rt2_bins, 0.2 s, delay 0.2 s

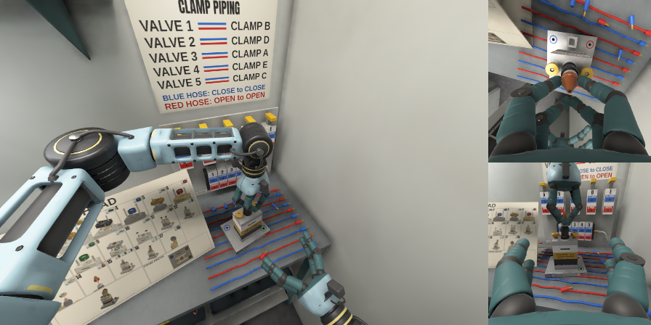R 357 -65 1011, 76 64 7, 64 -77 0, 112, tips 19 -66 131, 19 66 131, -19 66 131, -19 -66 131. L 465 42 1049, 0 1 -100, 75 -66 0, 18, tips 19 17 130, 19 -17 130, -19 -3 131, -19 7 130. Base. Camera 138 13 1469, 77 12 -62, 16 -99 0

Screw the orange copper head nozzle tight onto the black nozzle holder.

0 128 128 128 128 128 128 0 128 128 128 128 128 128 128 128 128 128 128 128 128 128 128 128 128 128 247 128 128 128 128 128 128 128 128 128 128 128 128 128 128 128
